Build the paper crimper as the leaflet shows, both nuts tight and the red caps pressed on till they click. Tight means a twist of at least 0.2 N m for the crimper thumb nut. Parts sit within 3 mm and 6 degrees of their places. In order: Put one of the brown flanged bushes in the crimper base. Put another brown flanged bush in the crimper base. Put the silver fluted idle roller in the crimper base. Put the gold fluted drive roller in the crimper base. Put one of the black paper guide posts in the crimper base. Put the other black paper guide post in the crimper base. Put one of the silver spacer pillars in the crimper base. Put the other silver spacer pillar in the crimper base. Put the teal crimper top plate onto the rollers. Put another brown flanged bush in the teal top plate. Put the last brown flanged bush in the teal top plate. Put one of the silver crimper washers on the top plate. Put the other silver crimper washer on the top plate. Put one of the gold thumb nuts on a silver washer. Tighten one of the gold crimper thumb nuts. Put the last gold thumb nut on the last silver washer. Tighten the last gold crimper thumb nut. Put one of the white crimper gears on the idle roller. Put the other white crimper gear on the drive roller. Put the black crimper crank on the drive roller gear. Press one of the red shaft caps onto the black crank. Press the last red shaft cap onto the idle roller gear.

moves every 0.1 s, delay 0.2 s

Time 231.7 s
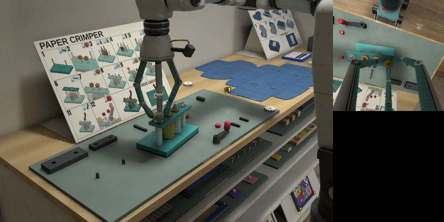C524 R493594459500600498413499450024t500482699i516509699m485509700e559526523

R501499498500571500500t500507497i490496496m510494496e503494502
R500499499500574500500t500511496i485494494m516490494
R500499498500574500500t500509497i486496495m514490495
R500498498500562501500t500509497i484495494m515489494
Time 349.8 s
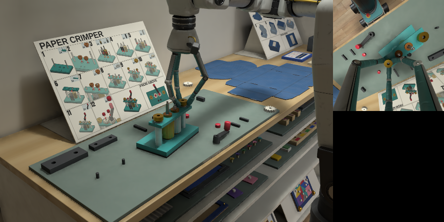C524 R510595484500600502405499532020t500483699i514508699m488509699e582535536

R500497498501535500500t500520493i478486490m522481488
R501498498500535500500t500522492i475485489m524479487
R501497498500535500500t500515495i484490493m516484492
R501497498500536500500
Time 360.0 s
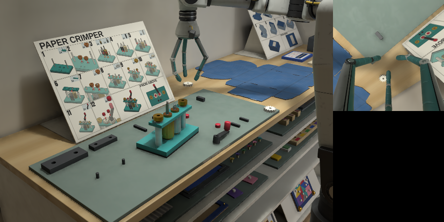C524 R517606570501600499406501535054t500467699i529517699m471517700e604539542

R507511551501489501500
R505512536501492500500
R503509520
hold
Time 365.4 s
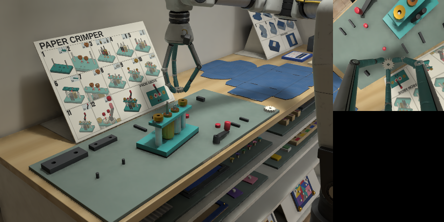C524 R508598516500600500404500528031t500479698i516510699m478512699e595537540

hold
Re502499499
R500500499
Re502496498
Re502495498
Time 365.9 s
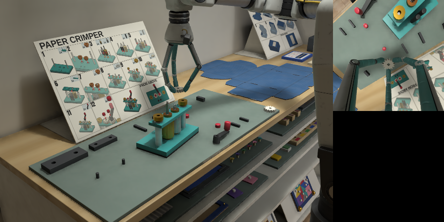C524 R508598516500600500404500528031t500480698i517510698m478513699e595537540

Re503492497
Re503491497
Re504489497
Rt499505499i491500498e504489496
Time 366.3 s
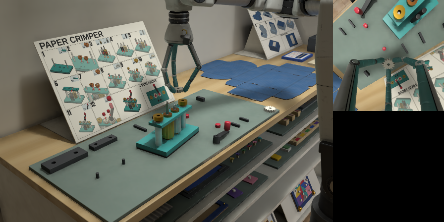C524 R508598516500600500404500528031t500480698i517510698m478513699e596535539

Re504488496
Re503487496
R501500498e503488496
Re503487496
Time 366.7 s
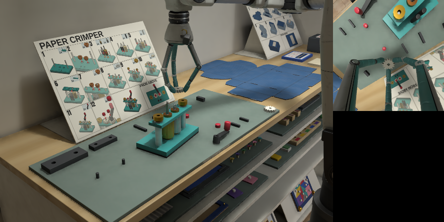C524 R508598516500600500404500528031t500480698i517510698m478513699e596530537

Re503486496
Re503486496
Re502486496
Re502486496
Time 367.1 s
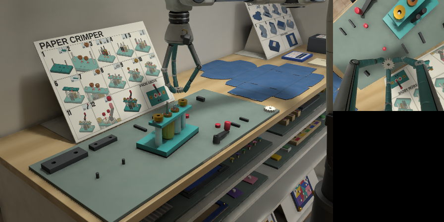C524 R508598516500600500404500528031t500480698i517510698m478513699e597526536

Re502486496
Re502486496
Re501485496
Re501485496
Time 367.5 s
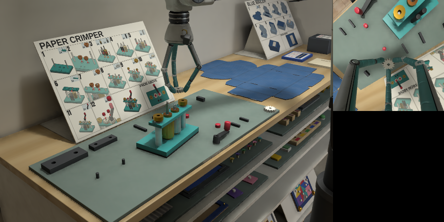C524 R508598516500600500404500528031t500480698i517510698m478513699e597521535

Re501484496
R500499498e500484496
Re500484496
Re500487497
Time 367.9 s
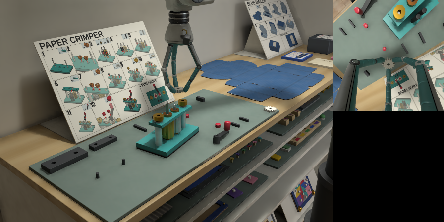C524 R508598516500600500404500528031t500480698i517510698m478513699e597516533

Re501489497
R500498499e501492498
R500497499e501493498
Re502494499
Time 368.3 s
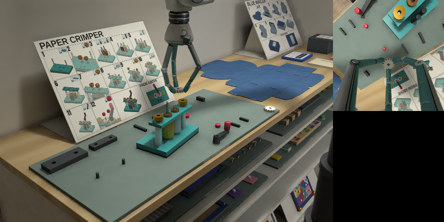C524 R508598516500600500404500528031t500480698i517510698m478513699e597512532

hold
hold
hold
R500497498
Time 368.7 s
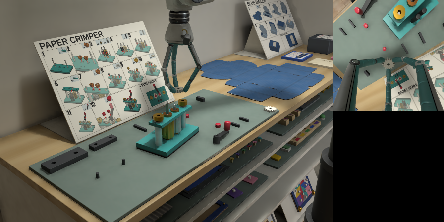C524 R508598516500600500404500528031t500480698i517510698m478513699e597510532

R499491496500501500500t499505499i491501498m515490495
R498485491500502500500
R496481477500504500500
R494480462500507500500
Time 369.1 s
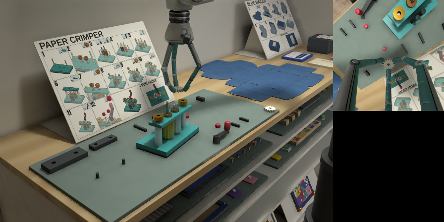C524 R508596516500600500404500529031t500480698i517510698m478512699e597509532

R493479448500510500500
R493478441500512500500
R493478438500512500500e476499491
R494480438500511499500
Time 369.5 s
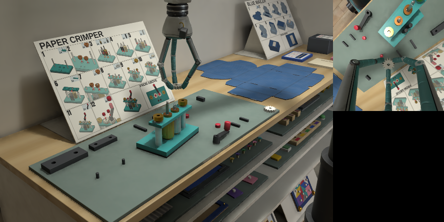C524 R506590501499600500408500538031t500480698i517511698m478512699e592509531

R494484446500510499500t499505499m516491494
R495492455499509499500
R496501470499506500500
R498508483
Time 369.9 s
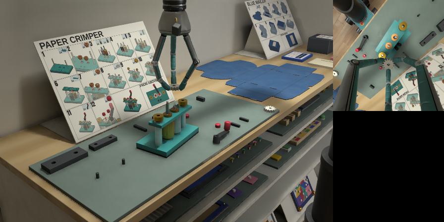C524 R504584483500600500413500549031t500480698i517510698m478512699e583510527

R499508492
hold
hold
hold
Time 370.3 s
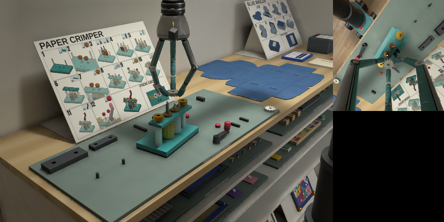C524 R503587479500600499414501551031t500480698i517510698m478512699e582512525

hold
R500500497
R501501495501500500500
R501502493
R501502492
R502502492
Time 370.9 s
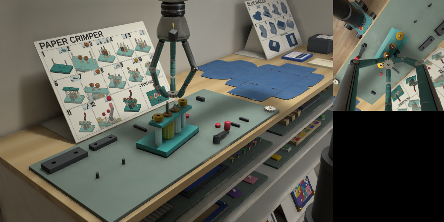C524 R503587478500600499414500552031t500480698i517510698m478512699e581512525

R502503492
R502503492501499500500
R501502491
R501502492
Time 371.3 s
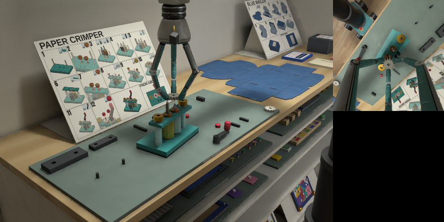C524 R504589476500600500414500551031t500480698i517510698m478512699e581513524

R500502493
R501504494t499505499i491500498m516492495
R501505496
R501506497
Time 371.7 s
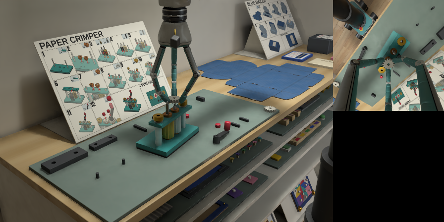C524 R504590474500600500414500551031t500480699i517510698m478513699e580514523

R500506498
R500506499500499500500
R499506499501497500500
R500506500501494500500
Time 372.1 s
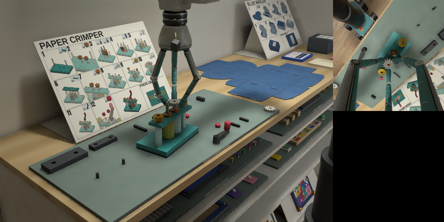C524 R504592474500600500414500551031t500480699i517511698m479513699e580516523

R500505499500490500500
R500504499500490500500
hold
hold
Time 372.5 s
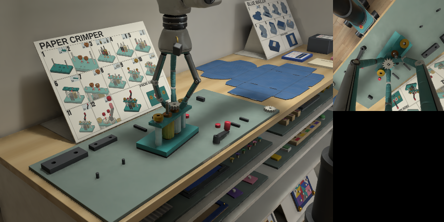C524 R504594474500600501410500543031t500480699i517510698m479513699e580516523

hold
hold
hold
hold
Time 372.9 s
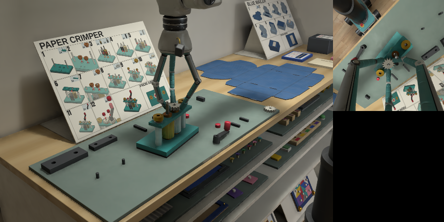C524 R504594474500600501409500540031t500480699i517510698m479513699e580516523

hold
hold
hold
hold
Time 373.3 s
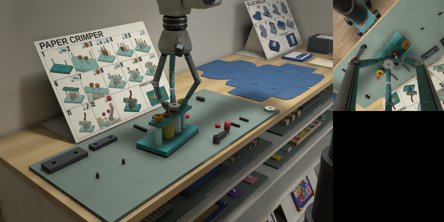C524 R504594474500600501409500540031t500480699i517510698m479513699e580516523

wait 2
Rt499504498i493500498m513493496
Rt500502500i497500500m505497499
Rt500499500i501500500m499500500
Ri501501500m499501500
Rt500498500i502502500m499501500
Rt500498500i502502500m498501500
